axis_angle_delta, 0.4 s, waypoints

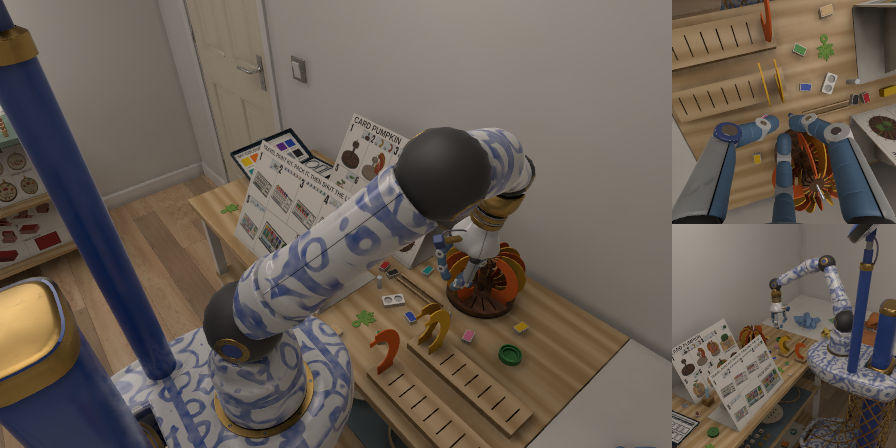R 480 -24 185, -20 18 -96, 67 74 0, 15, tips 0 -15 146, 13 7 146, -13 8 146. Base. Camera -58 -426 821, 44 67 -60, 80 -59 -6

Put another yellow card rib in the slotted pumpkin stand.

position: -1.6 -0.6 -0.2; rotation: -0.01 -0.01 1.00 24.6; gripper: 1.5; index: 0.0 0.0 0.0; middle: 0.1 0.0 0.0
base: 0.0 0.0 0.0
